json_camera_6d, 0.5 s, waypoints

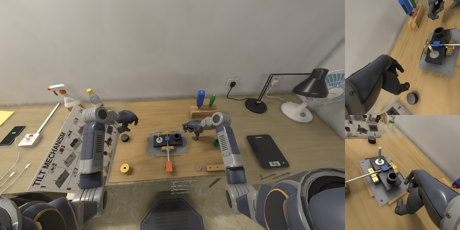R 98 123 742, -20 78 60, -63 -57 53, 29, tips 16 17 107, 16 77 107, 6 44 74, -9 40 66, -21 39 60. L -226 65 696, -4 61 79, -59 62 -51, 20, tips 15 -22 124, 15 -71 125, 6 -43 74, -10 -40 66, -22 -39 60. Base. Head -4 50. Camera 758, 0 -64 -77
{"right": {"position": [0.098, 0.123, 0.742], "rotation": [-0.749, 0.270, -0.605, -0.631, -0.571, 0.526], "gripper": 0.029, "thumb": [0.016, 0.017, 0.107], "index": [0.016, 0.077, 0.107], "middle": [0.006, 0.044, 0.074], "ring": [-0.009, 0.040, 0.066], "little": [-0.021, 0.039, 0.060]}, "left": {"position": [-0.226, 0.065, 0.696], "rotation": [0.806, 0.489, -0.335, -0.591, 0.623, -0.512], "gripper": 0.020, "thumb": [0.015, -0.022, 0.124], "index": [0.015, -0.071, 0.125], "middle": [0.006, -0.043, 0.074], "ring": [-0.010, -0.040, 0.066], "little": [-0.022, -0.039, 0.060]}, "base": [0.000, 0.000, 0.000], "head": [-0.074, 0.871]}

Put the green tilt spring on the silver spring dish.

{"right": {"position": [0.275, 0.130, 0.739], "rotation": [-0.647, 0.378, -0.662, -0.743, -0.508, 0.436], "gripper": 0.029, "thumb": [0.015, 0.016, 0.107], "index": [0.016, 0.077, 0.107], "middle": [0.006, 0.044, 0.073], "ring": [-0.010, 0.040, 0.065], "little": [-0.021, 0.039, 0.060]}, "left": {"position": [-0.226, 0.065, 0.695], "rotation": [0.806, 0.489, -0.334, -0.591, 0.623, -0.513], "gripper": 0.020, "thumb": [0.015, -0.022, 0.124], "index": [0.015, -0.071, 0.125], "middle": [0.006, -0.044, 0.074], "ring": [-0.010, -0.040, 0.066], "little": [-0.021, -0.039, 0.060]}, "base": [0.000, 0.000, 0.000], "head": [-0.074, 0.871]}
